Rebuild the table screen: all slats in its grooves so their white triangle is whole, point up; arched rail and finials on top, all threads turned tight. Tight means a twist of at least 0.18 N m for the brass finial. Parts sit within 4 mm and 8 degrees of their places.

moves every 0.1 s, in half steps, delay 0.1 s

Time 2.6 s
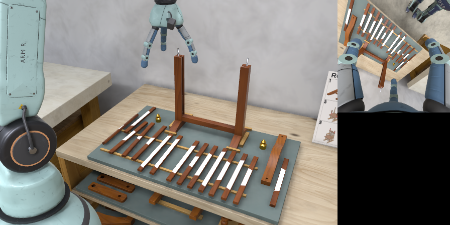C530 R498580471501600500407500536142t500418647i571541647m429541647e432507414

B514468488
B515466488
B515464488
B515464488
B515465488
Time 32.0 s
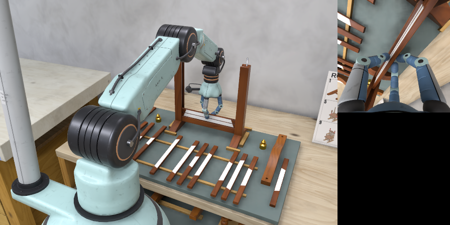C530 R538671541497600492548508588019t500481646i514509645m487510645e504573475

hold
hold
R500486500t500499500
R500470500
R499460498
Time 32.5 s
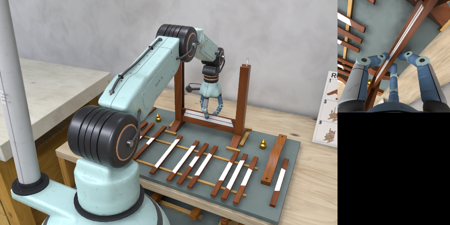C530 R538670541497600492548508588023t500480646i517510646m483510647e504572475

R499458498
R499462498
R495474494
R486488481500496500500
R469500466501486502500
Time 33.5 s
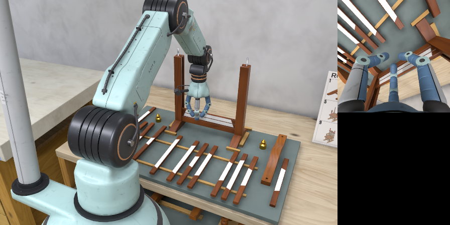C530 R520666524498600495498504600024t500479646i517510646m483510647e494546466

R427530440504414502500
R426530438504412502500
R424532439504414502500
R424534439503422500500
R431534444503436500500
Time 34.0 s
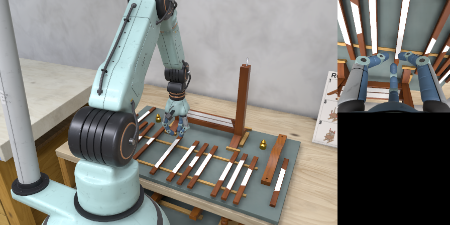C530 R499675507500600499425500567024t500479646i517510646m483510647e486539464

R450534460503458500500
R476532478500482500500
R491520492498494501500
hold
hold
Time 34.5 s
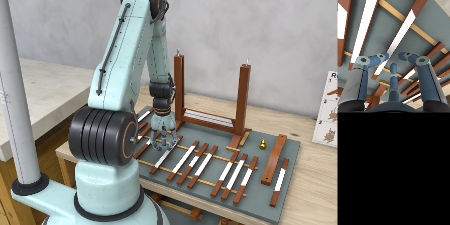C530 R490682500500600500410500544024t500479646i517510646m483510647e483540466

R500500500500502500500
hold
hold
hold
R503510500
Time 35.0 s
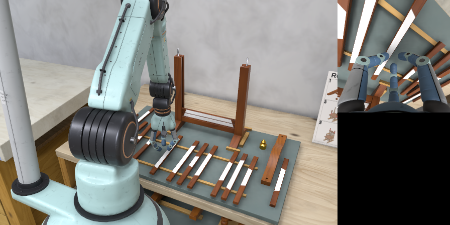C530 R490682500500600500411500545024t500479646i517510646m483510647e483540466

R503518500
R501520502
R500514503
R500508500
R500504497
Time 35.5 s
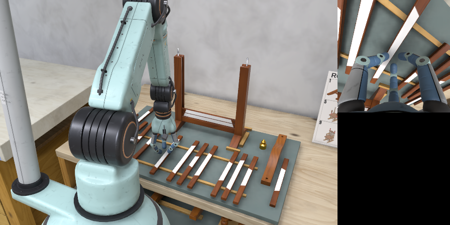C530 R491685500500600500411500545024t500480646i517510646m483510647e484543468

R505504496t500500501
R508504494t500499501
R510506493
R512508493501502502500
R512508493t500498501
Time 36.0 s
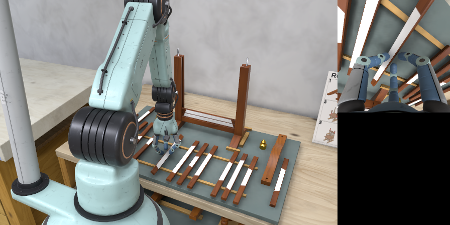C530 R492686499500600500411500545023t500480646i517510646m483510647e485543468

R511506494
R508504497
R506502498
Rt500501500
hold
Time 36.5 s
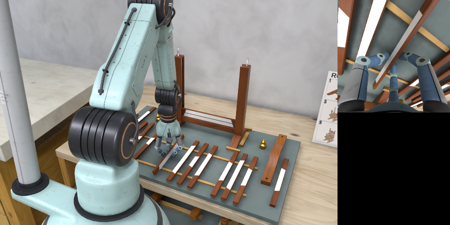C530 R495687498499600501411499545024t500479647i517510646m483510647e487544468

Rt500506499i496498500m504498500
hold
Rt500505500i496498500m505498500
Rt500504500i496498500m505497500
Rt500499500i496497500m505497500
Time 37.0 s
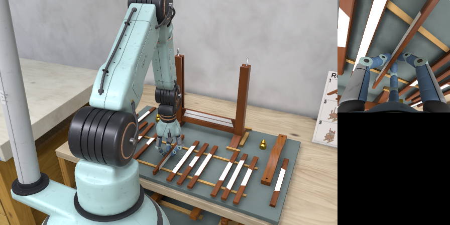C530 R495687498499600501411499545015t500484647i513508647m487508647e487544467

Rt500506497i494496496m507495496
Rt500519490i480488486m520487485
Rt500530481i471482474m530482473
Rt500532478i473481474m528480472
Rt500530479i472481472m529480471
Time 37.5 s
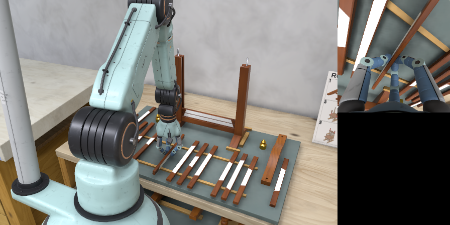C530 R495687498499600501411499545004t500487646i506507643m495506643e487544468

hold
hold
R503480500
R505456504500502500500
R518426514498514501500
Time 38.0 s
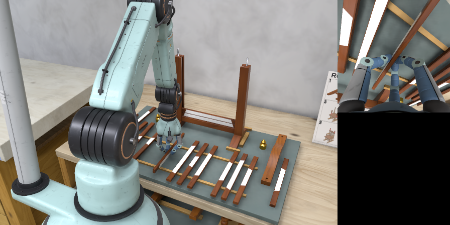C530 R495683498499600501411499546003t500487645i505507643m495506643e487541465

R530406523497528502500
R538398531498540504500
R541404534496548505500
R542408536496552505500
R541412534496554505500
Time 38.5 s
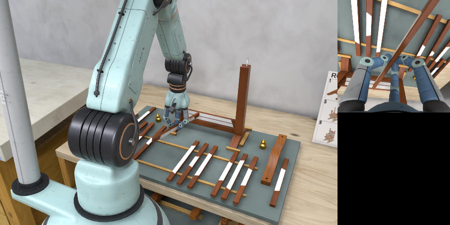C530 R504659505496600500431498573003t500487645i505507643m495506643e487530455

R541414532496556505500
R541414532495558506500
R540416533494558505500
R540418533494556505500
R540414533494556505500
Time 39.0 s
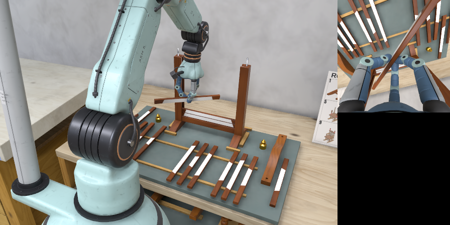C530 R515635514491600499479499598003t500487645i505507643m495506643e489527449

R540412533494556505500
R541412534491554504500
R541412534491550504500
R542414536492546503500
R539420536494538502500
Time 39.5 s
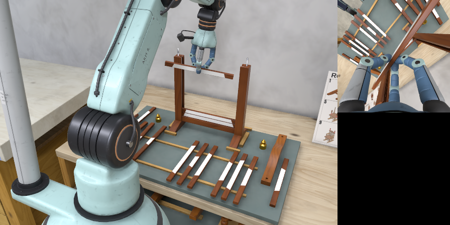C530 R526610523485599498530507595003t500487645i505507643m495506643e493529451

R530446530497524502500
R521474524498512501500
R511490514
hold
hold
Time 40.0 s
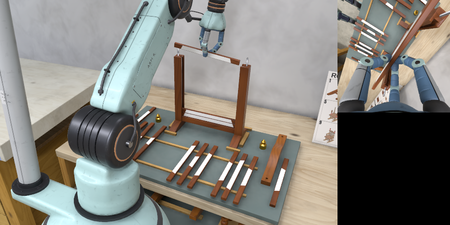C530 R532599530484599498545510589003t500487645i505507643m495506643e499537456

R500502500
hold
hold
hold
R516506531
R529514558500502500500
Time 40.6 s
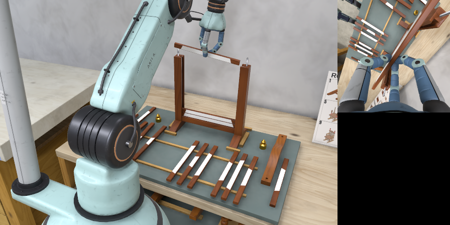C530 R533599532484599498545509589003t500487645i505507643m495506643e500541459

R528520554500502500500
R518516534503500498500
R508514514
R501514504500500500500
R501516502
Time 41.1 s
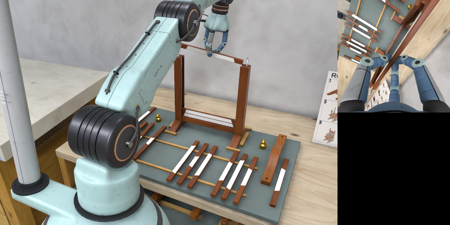C530 R538604540485599499545508589003t500487645i505507643m495506643e505555467

R504518502498500501500
R504516499495500496500
R503516498494500492500
R502518499494500489500
R500518500494500489500
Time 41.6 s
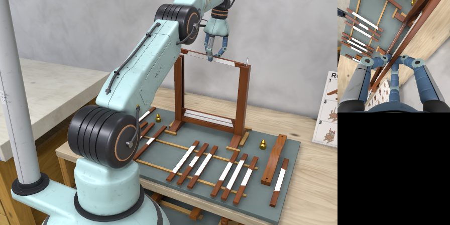C530 R539608540488599495546510588003t500487645i505507643m495506643e504558468

R498524501496500491500
R496526501496500491500
R497516500
R500506500i472481473
hold
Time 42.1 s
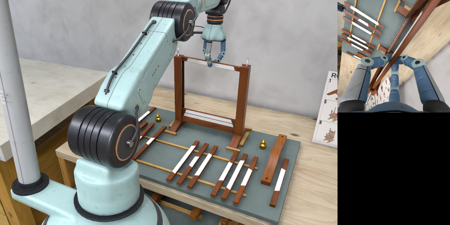C530 R538614540495599491547510588003t500487645i505507643m495506643e502555469

hold
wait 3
R498518501498500497500
R497540500498500494500
R498568501
R498590501499500498500
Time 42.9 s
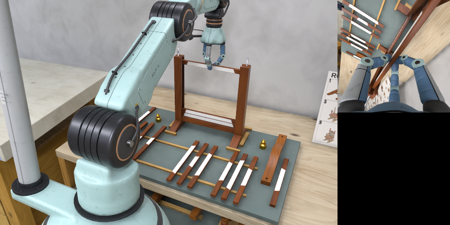C530 R538618540497599490547510588003t500487645i505507643m495506643e501555469

R500602500
R500602500
R500602500
R498600501
R500598500
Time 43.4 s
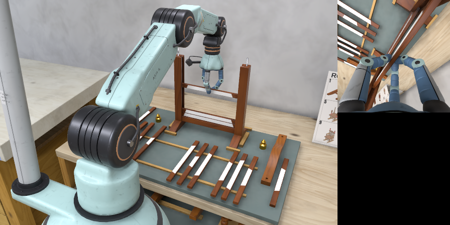C530 R538645540498599490547510588003t500487645i505507643m495506643e502562472

R500590500
R498570501
R498544501t500529480i473481474m528480472
R500520500t500521487i481485483m520485482
Rt500506496i498495497m503495496
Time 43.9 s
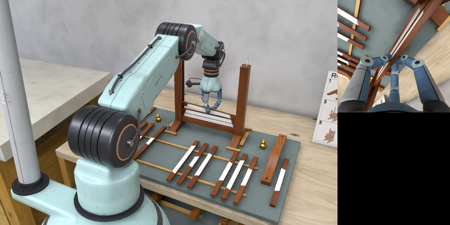C530 R538667540497599490547510588003t500487645i505507643m495506643e504572475

Rt500494501i511503504m489503503
Rt500493501i512504504m488504503
Rt500494501i512504504m488504503
hold
Rt500499500i502501500m498501501
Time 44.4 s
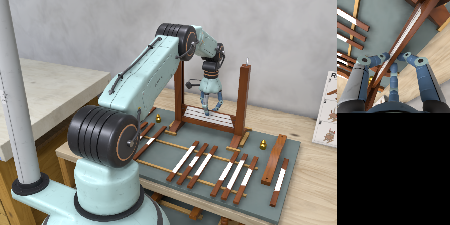C530 R538667540498599490547510588022t500480647i516510646m484510646e504572475

Rt500501500
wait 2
R500486500
R500470500
R499458498
R499456498
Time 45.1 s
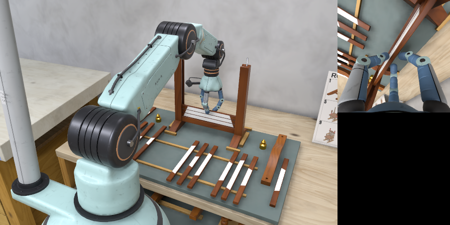C530 R538664540498599490547510588025t500480647i518511646m482511647e503570474

R499464498
R496474495
R487488480500496500500
R477502462501488502500
R463518440502464503500
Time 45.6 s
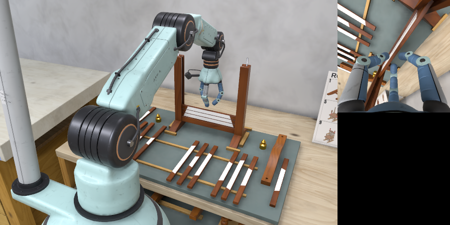C530 R537656538498599490546510588025t500480647i518511646m482511647e502562472

R452532423505440504500
R448538417506424505500
R449538418506418505500
R450538420506414505500
R451538422505414504500
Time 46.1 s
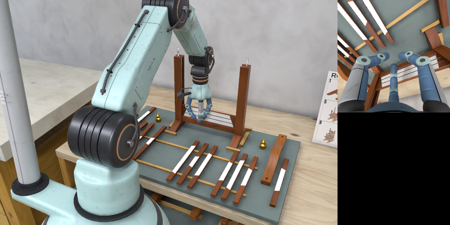C530 R524664519499600495491505599025t500480647i518511646m482511647e497544464

R451540422504414502500
R451540422504416502500
R452540423504424502500
R453542428503436500500
R467538450502460499500
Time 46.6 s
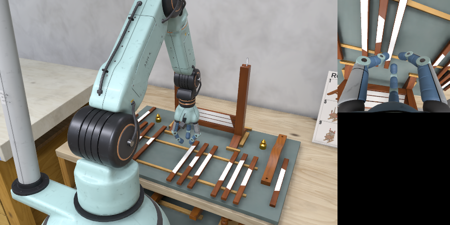C530 R511675497500600500423500563025t500480647i518511646m482511647e493537459

R485532476500482500500
R496520491
hold
R500500500
hold
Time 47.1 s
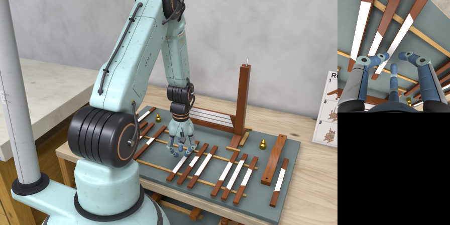C530 R506682490500600500412500547025t500480647i518511646m482511647e494539461

hold
hold
hold
R500510500
R498520501
R500520503
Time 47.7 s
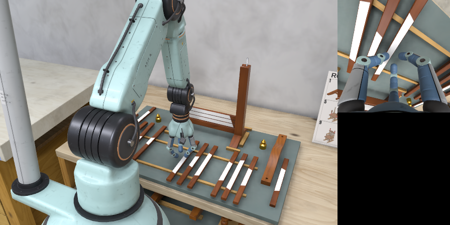C530 R506683490500600500412500547025t500480647i518511646m482511647e494540461

R500514500
R500508500
R502506499
R505506496
R508506494t500498501
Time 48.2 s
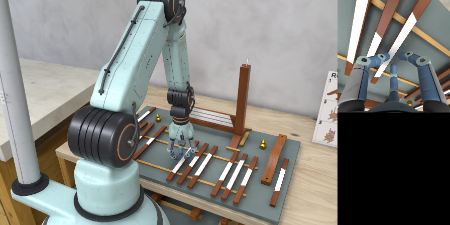C530 R507685490500600500412500547024t500481646i518511646m482511647e494542463

R510508493t500497501
R511508494t500497501
R511508494t500497501
R511506494
R509504496t500501500
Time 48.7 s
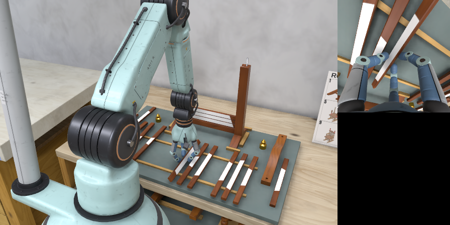C530 R509687489500600500412500547026t500478647i518511646m482511647e497543463

R506502498
hold
R502500499
Rt500505500i496497500m505497500
hold
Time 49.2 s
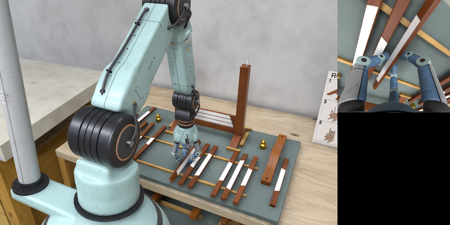C530 R511688488500600500412500547023t500481647i517510646m483510647e498543462

Rt500505500i496497500m505497500
Rt500506500i496498500m505496499
Rt500501499i496498500m505497499
Rt500507496i492495496m508495495
Rt500519489i479487485m522486484
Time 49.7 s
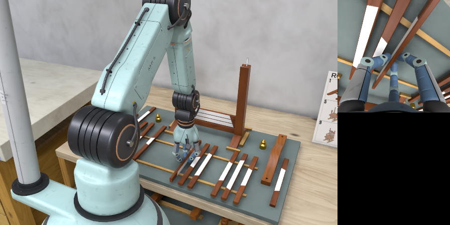C530 R511688488500600500412500547013t500484647i512508647m489507647e498543462

Rt500530480i470481472m530481472
Rt500532478i473480473m528480473
Ri474481476m526480475
Ri475481476
Rt500531478m525480476
Ri476480476m525479476
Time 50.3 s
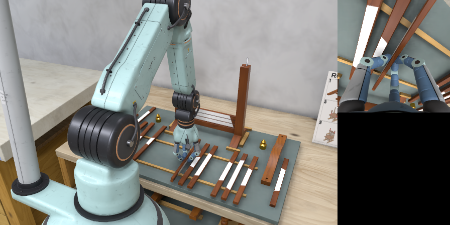C530 R511688488500600500412500547003t500486646i506505643m495506643e498543462

R500496500
R500480503
R502458506500502500500m524479476
R509430518500514503500
R517406532498528504500i476480477m523478476
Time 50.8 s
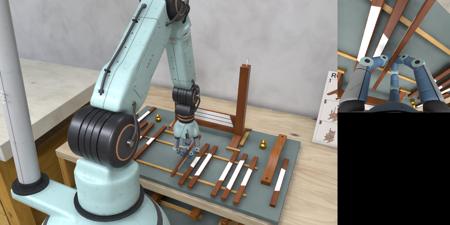C530 R511678490499600500414499551003t500486646i506505643m496505643e496537458

R523400540498540504500
R524404545499548506500
R525408546498554507500i477479477m522478477
R524412545495554506500
R524414545495556506500
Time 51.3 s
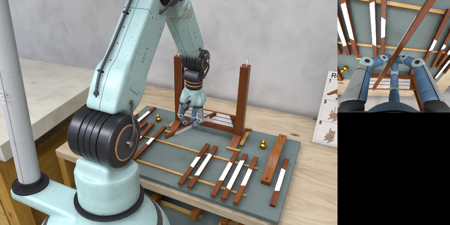C530 R517654501495600500442497581003t500486646i506505643m495505643e493528450

R522416543495556506500t500532477i478479478m521478478
R522418543495556506500
R522416543494558505500
R522416543494558505500
R524412545494556505500t500532476i479479479m520477479
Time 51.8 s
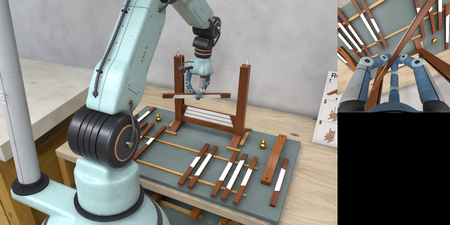C530 R523631512489599499492500600003t500486646i506505643m495505643e492526448

R525410546492554506500
R525410546492552506500
R524416545494546505500
R522422543492538503500t500533476i480479480m519477480
R519446538494526502500
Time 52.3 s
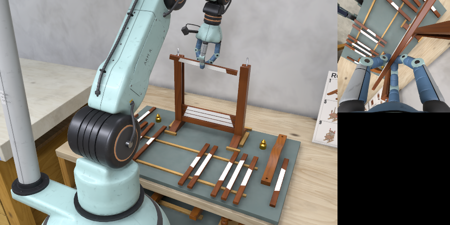C530 R529606525483599499539508592003t500486646i506505643m495505643e496531451

R514474529498512501500
R508490517t500533475i481478480m518477480
R504498505
hold
Ri482478481m517476481
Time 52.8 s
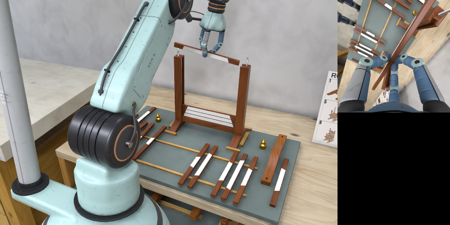C530 R532600530483598498547510588003t500486646i506505643m495505643e499538456

hold
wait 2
R516508531t500534474i483478482m516476482
R530514560499500498500
R528520557500500497500
R518516534503500498500
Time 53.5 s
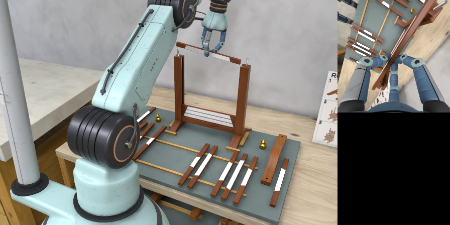C530 R536602538483599498547510588003t500486646i506504643m495505643e504553466

R508512514i484478483m515476483
R502514503
R501516502498500501500
R503516500497500500500i485477483m514475483
R504518499496500495500
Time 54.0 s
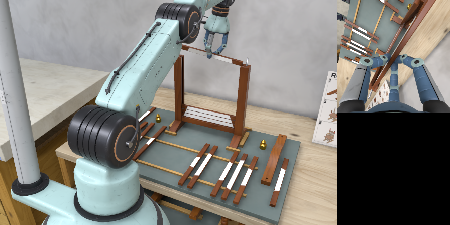C530 R538606541484599498547509588003t500486646i506504643m495504644e505558468

R503516498494500492500
R502516499493500490500
R500520500493500490500
R498524501496500491500t500535473i486477483m513476484
R496526501496500491500
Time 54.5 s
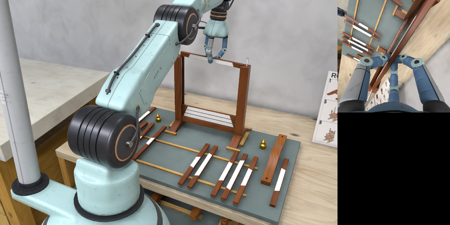C530 R539611541491599493548511587003t500485646i506504643m495504644e503557469

R497516500
R500506500
hold
hold
hold
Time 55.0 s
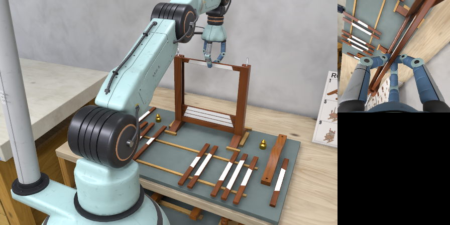C530 R538614540494599491548510587003t500485646i506504643m495504644e502557469

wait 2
R498516501t500536472
R498536501
R498562501
R498582501
R498594501
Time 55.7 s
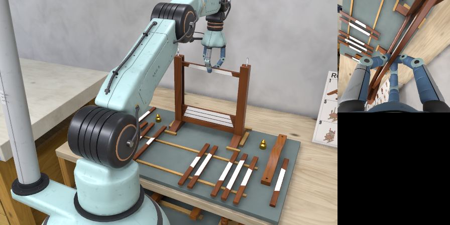C530 R538624541494599491548510587003t500485646i506504643m495504644e502558470

R498596501
R498598501
R498596501t500536471i487477484
R500594500
R500586500
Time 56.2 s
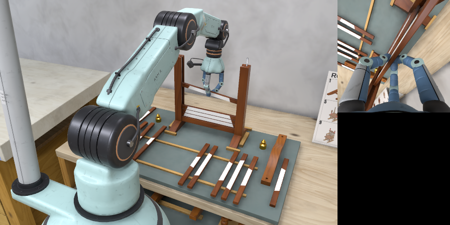C530 R538650541494599491548511587003t500485646i506504643m495504644e504566473

R497564500
R498540501t500529480i487485488m513483488
R498520501t500511495i496494497m504494497
Rt500499500i501500500m499500500
Rt500497500i503501500m497501500
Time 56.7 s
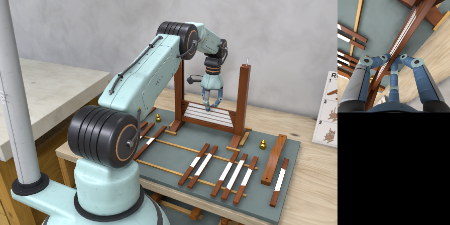C530 R538663541494599491548511587004t500485646i506505643m495505644e505571474

Rt500496500i504502500m496502500
Ri503501500
hold
Rt500501500i504502501m494502501
Rt500501500i505503502m494502502
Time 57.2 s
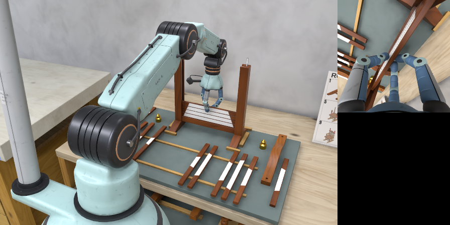C530 R538663541494599491548510587014t500480646i510507644m490507644e504571474

Rt500499500i506503502m494502502
Rt500499500m496502501
Ri503501501
hold
R500498500
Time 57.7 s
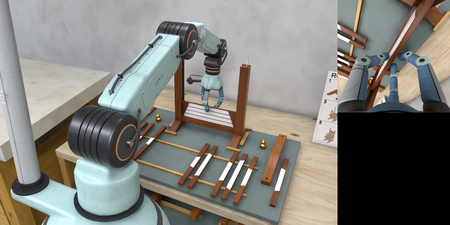C530 R538663541494599491548510587023t500480646i517510646m483510646e504571474

R500486500
R502472499m499500500
R502460499
R499458498
R499462498
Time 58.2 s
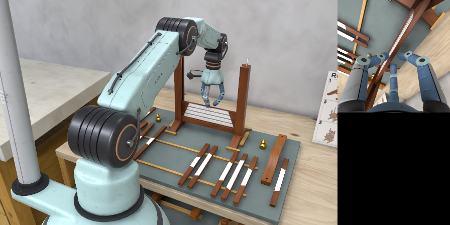C530 R538656541494599492548510587024t500480646i517510646m482510646e504568473

R497474492
R493488478500504500500
R490498460497512500500
R492510433494534499500
R495520414492558496500
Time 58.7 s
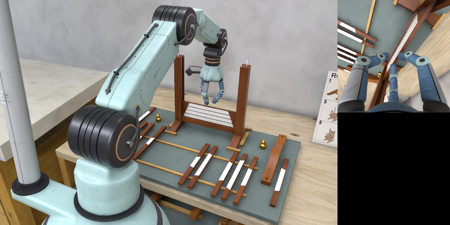C530 R537652534494599491555511583024t500480646i517510646m482510646e503559470

R496522405488572494500
R496524405488576494500
R497524410487578492500
R498522414484582492500
R498522417484584489500
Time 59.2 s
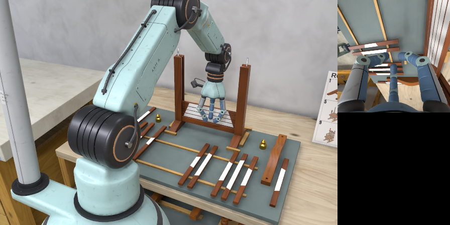C530 R536659508492599485596512526024t500480646i517510646m482510646e503545460

R497522420484584489500
R497520420483584488500
R498520421482584486500
R497520422482582486500
R498522421482584483500
